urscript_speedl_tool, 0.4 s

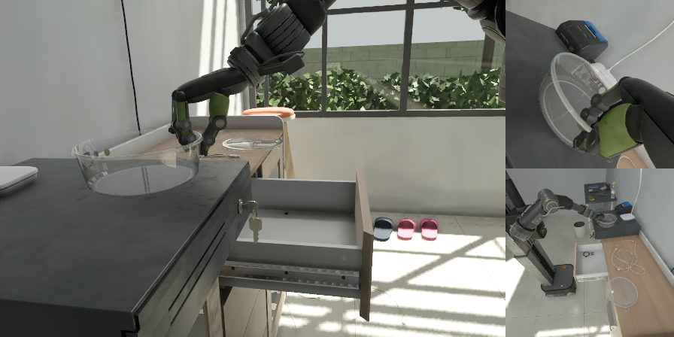R -98 124 553, -24 97 -7, -95 -25 -20, 3, tips 15 31 114, 25 47 106, 6 54 115, -11 55 112, -28 78 98. Camera 409, -1 29 96, 100 4 0

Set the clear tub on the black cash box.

speedl(in_tool([0.000, -0.002, 0.008, 0.00, 0.00, 0.00]), a=5)
rq_move(255)
set_thumb([0.000, 0.000, 0.000])
set_index([0.000, 0.000, 0.000])
set_middle([0.000, 0.000, 0.000])
set_ring([0.000, 0.000, 0.000])
set_little([0.000, 0.000, 0.000])
